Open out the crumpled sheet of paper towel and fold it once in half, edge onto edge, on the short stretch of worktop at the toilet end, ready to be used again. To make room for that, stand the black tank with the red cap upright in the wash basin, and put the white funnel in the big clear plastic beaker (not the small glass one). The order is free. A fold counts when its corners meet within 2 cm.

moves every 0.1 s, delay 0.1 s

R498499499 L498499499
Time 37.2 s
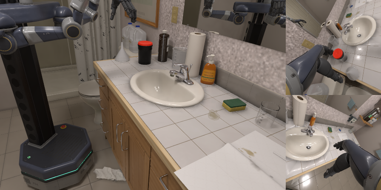C529 R481534499500600500594500466096t515488623i521606624m504606625r487607622l472604602e416548503 L466534620500600500406500534096t515512623i521394624m504394625r487393622l472396602e407548646

hold
Li501500500r500511501l500502501
Li502500500m501500500r500542494l502524507
Li502500500m502500500r502563467l506554496
Lr503550448l507560468
Ll505537455
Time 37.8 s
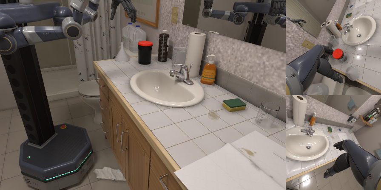C529 R481534499500600500594500466096t515488623i521606624m504606625r487607622l472604602e416548503 L466534620500600500406500534096t515512623i523395624m505394625r488439613l474424609e407548646

Ll501511465
Ll500500486
Lr500499495l500499494
hold
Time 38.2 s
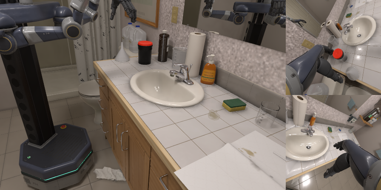C529 R481534499500600500594500466096t515488623i521606624m504606625r487607622l472604602e416548503 L466534620500600500406500534096t515512623i523394624m506394625r490461570l478462563e407548646

Ri501500500r500489501l500498501 Lr500500498
Ri502500500m501500500r500458494l502476507 Lr500500499
Ri502500500m502500500r502437467l506446496
Rm502500500r503450448l507440468
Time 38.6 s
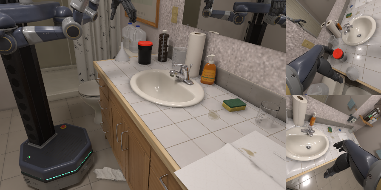C529 R481534499500600500594500466096t515488623i522605624m504606625r487589622l472597606e416548503 L466534620500600500406500534096t515512623i523394624m506394625r490460567l479461560e407548646

Rl505463455
Rl501489465
Rl500500486
Rt500501500i500498501m500499500r500501495l500501494 Lt500499500i500502500m500501500
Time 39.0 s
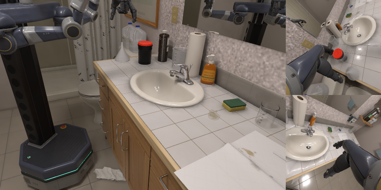C529 R481534499500600500594500466096t515488623i523606624m506606625r490539571l479538566e416548503 L466534620500600500406500534096t515512623i523394624m506394625r490460566l479461560e407548646

R498502500502500499500t500509501i500488501m500491500 L499506501500499500500t500491501i500512501m500509500e494505503
R497505501506500497500t500511501i500486501m500488500 L499516504500497500500t500488501i501515501m500512500e487509506
R496509502509500496500t500514501i501489500m500488500 L500528507500494500500t500486501i501513500m500512500e483520508
R495512503512501495500t500512500i501490500m500488500 L500539510500492499500t500489500i500512500m500512500e482530508
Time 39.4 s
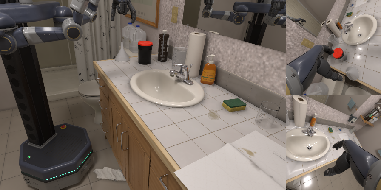C529 R481535500502600504594500466086t515496624i523594626m506598625r490540566l479539560e416550504 L466537621499600500405499532085t515504624i523406625m506402625r490460566l479461560e404550647

R494515503515501494500t500513500i500489500m500488500 L500546511500491499500t500489500i500512500m500512500
R494516503516501493500t500513500i500489500m500488500 L501548512500490500500t500487500i500513500m500512500
R494516503516501493500t500512500i500489500m500488500 L501549512500490500500t500488500i500512500m500512500e484538500
R494516503516501493500t500510500i500494500m500488500 L500549512500491500500t500489500i500505500m500512500e485542497
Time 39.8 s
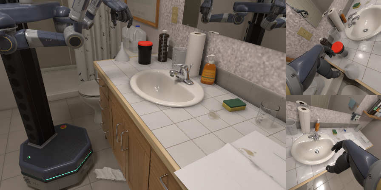C529 R479541502511596525594499465056t515511624i524581626m506583625r490540566l479539560e416561507 L467557626500600500402500518055t515489624i524421625m506417625r490460566l479461560e397565650

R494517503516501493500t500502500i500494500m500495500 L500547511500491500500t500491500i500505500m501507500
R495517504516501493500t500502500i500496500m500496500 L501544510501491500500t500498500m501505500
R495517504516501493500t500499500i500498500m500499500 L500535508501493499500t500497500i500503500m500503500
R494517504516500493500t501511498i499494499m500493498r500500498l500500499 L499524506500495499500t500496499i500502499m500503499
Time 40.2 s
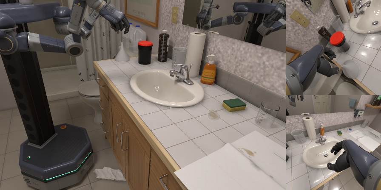C529 R478548505521585548593498463039t515519624i524573626m506573625r490540566l479539560e412573511 L468578631500600500400500504034t515478625i524429625m507428625r490460566l479461560e390582647

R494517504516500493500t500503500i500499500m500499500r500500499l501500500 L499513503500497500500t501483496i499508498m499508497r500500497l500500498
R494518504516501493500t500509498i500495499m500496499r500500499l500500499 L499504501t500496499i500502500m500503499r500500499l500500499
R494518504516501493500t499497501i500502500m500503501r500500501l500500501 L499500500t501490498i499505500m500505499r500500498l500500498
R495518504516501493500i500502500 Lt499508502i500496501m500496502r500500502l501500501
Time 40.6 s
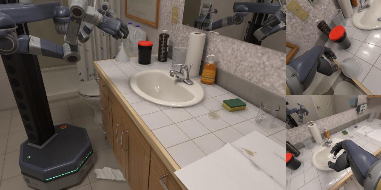C529 R476556508529568567592498462029t515525624i524569625m506569625r490540565l479539559e406585516 L468585633500600500400500499018t516468622i523435624m506435623r490460564l478461559e388588646

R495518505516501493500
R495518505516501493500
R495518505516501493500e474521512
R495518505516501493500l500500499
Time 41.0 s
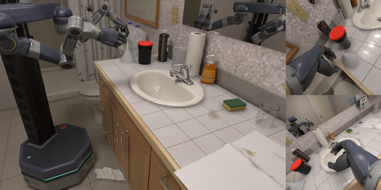C529 R474563510536546581592498460034t515522625i524571625m506572625r490540566l478539560e396596521 L468585633500600500400500499028t515475624i523432625m506431625r490460566l479461559e388588646

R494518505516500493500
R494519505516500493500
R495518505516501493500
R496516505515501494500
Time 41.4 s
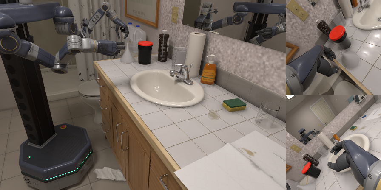C529 R473571513540521589591499459034t515522625i524571625m506572625r490540566l478539559e383606524 L468585633500600500400500499029t515475624i523431625m506431625r490460566l479461559e388588646

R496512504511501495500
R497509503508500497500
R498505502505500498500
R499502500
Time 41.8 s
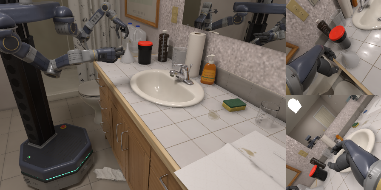C529 R472576515542502591591500458034t515522625i524571625m506572625r490540566l478539559e373612524 L468585633500600500400500499029t515475624i523431625m506431625r490460566l479461559e388588646

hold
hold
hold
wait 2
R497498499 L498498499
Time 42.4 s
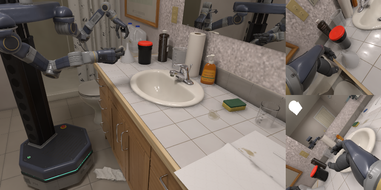C529 R472576515542500591591500458034t515522625i524571625m506572625r490540566l478539559e372612524 L468585633500600500400500499029t515475624i523431625m506431625r490460566l479461559e388588646

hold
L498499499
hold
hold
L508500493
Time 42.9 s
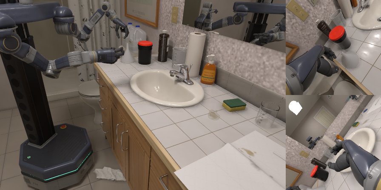C529 R471576515542500591591500458034t515522625i524571625m506572625r490540566l478539559e372612524 L468585633500600500400500499029t515475624i523431625m506431625r490460566l479461559e388588646

L517502486
L523506482e518497498
L524511482e516500497
L515520487e508510494
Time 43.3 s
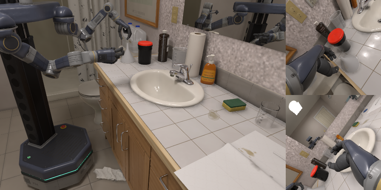C529 R471576515542500591591500458034t515522625i524571625m506572625r490540566l478539559e372612524 L474587628500600500400500499029t515475624i523431625m506431625r490460566l479461559e393587645

L505527494e496519493
L499525499e491518493
L498519500e492514494
L499510499
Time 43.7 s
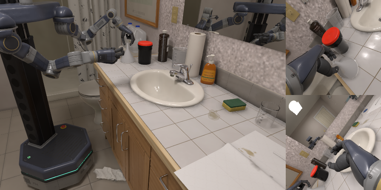C529 R471576515542500591591500458034t515522625i524571625m506572625r490540566l478539559e372612524 L479597625500600500400500499029t515475624i523431625m506431625r490460566l479461559e394593643

L499503499
hold
Lt500495500i500503500m500504500
Li500504500m500505500
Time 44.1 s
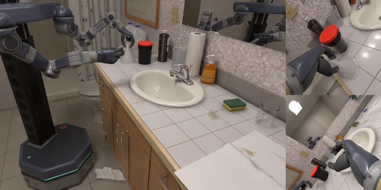C529 R471576515542500591591500458034t515522625i524571625m506572625r490540566l478539559e372612524 L479600625500600500400500499029t515475624i523431625m506431625r490460566l479461559e393595642

Lt500495500i500504500m500505500
Lt500496500i500504500m500505500
Lt500496500i500504500m500505500
Lt500496500i500504500m500505500
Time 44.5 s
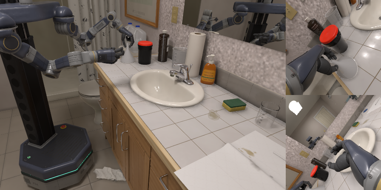C529 R471576515542500591591500458034t515522625i524571625m506572625r490540566l478539559e372612524 L479600625500600500400500499017t515469624i523437625m506438625r490460566l479461559e393595642

Lt500496500i500504500m500505500
Lt500496500i500504500m500505500
Lt500501500i501500500m500506500
Lt501495498i500502499m500502498r500500499
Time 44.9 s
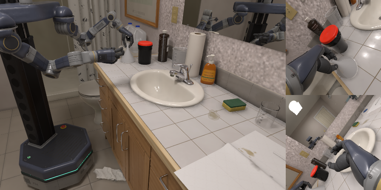C529 R471576515542500591591500458034t515522625i524571625m506572625r490540566l478539559e372612524 L479600625500600500400500499010t515467625i524440626m506443626r490460566l479461559e393595642

Lt501488496i499505498m500503497r500500497l500500498
Lt501487496i499506498m500504497l500500497
Lr500500497
Lr500500497l501500497
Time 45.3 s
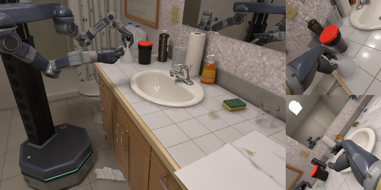C529 R471576515542500591591500458034t515522625i524571625m506572625r490540566l478539559e372612524 L479600625500600500400500499008t515465624i524440625m506444625r490460564l479461557e393595642

Lr500500497
Lt501489497i498507498r500500497l501499498
Lr500500497l500500498
L498498499t501488496m500505498l500500498
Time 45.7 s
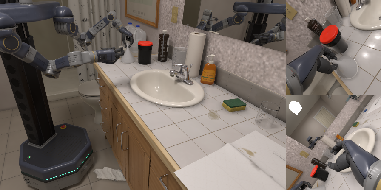C529 R471576515542500591591500458034t515522625i524571625m506572625r490540566l478539559e372612524 L479600625500600500400500499007t515465624i524440625m506445625r491460560l479460554e393595642

L497489498t502487496i498508497r500499498l500500498
L495478496i499509497
L493468491497500500500r499499498l500499499
L493464485493500500500r499499499
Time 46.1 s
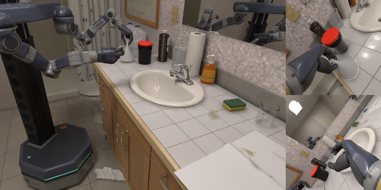C529 R471576515542500591591500458034t515522625i524571625m506572625r490540566l478539559e372612524 L478594624500600499400500499007t515464624i524440625m506445625r491459558l479460552e394592643

L495472477489500500500t501487496i498509497r499499499l500499499e511489503
L498484472485500500500m499505498r500499499l500499499e510499498
L499490470482500500500t502485495i497510497m499506497r500499499e508507495
L499491470482500500500r500498499
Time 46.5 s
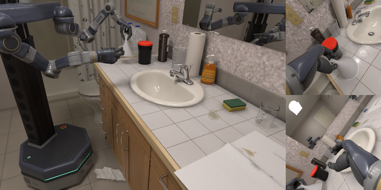C529 R471576515542500591591500458034t515522625i524571625m506572625r490540566l478539559e372612524 L477584613501598481400500499006t515464624i525440625m506445625r490458556l478459551e399588644

L499492470482500500500
L499492471482499500500t502485495i498511496m500505498
L500493472482499500500
L502495474482500500500
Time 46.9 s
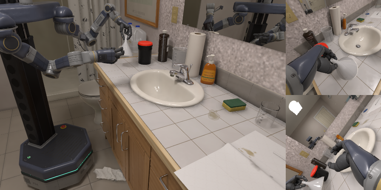C529 R471576515542500591591500458034t515522625i524571625m506572625r490540566l478539559e372612524 L477580599501589455400501498006t515464624i524440626m506446624r490457556l478459551e402593640

L504496476482500499500
L505497478482500500500
L506498479483500500500
L506499480483499499500e499518486
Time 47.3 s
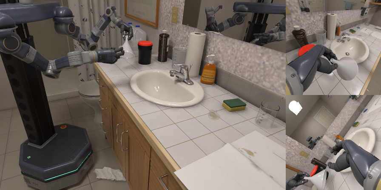C529 R471576515542500591591500458034t515522625i524571625m506572625r490540566l478539559e372612524 L480578588502574432400500498006t515464624i524440626m506446625r490457556l478459551e405601635

L506500481482499499500e497519485
L506499481482500500500
L507499480482500500500
L507500479482499500500
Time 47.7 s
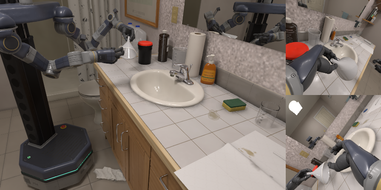C529 R471576515542500591591500458034t515522625i524571625m506572625r490540566l478539559e372613524 L483577579503553415400501497006t515464624i524440626m506446625r490457556l478459551e404609628

L506500479483499500500
L506500479483500499500i498512496m500503499
L506500479482500499500
L499500499500500500500
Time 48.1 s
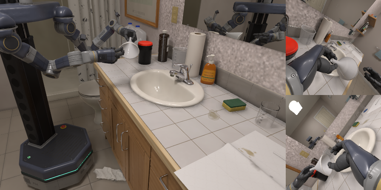C529 R471576516542500591591500458034t515522625i524571625m506572625r490540566l478539559e372612524 L486577572504534406400501496006t515464624i524440626m506446625r490457556l478459551e404617620

hold
hold
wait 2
L499499498
R499496499e500496501 L499496498e500496501
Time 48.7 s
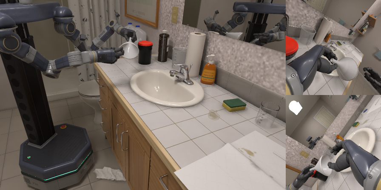C529 R471576515542500591591500458034t515522625i524571625m506572625r490540566l478539559e372613524 L486577571504534406400501496006t515464624i525441626m506445625r490457556l478459551e404617620

R499490499e500490501 L499489498e500489501
R499482499e500483500 L499482500e500482501
R498476500e501479500 L498476501e501478501
R498473501e502477501 L498473501e503476502
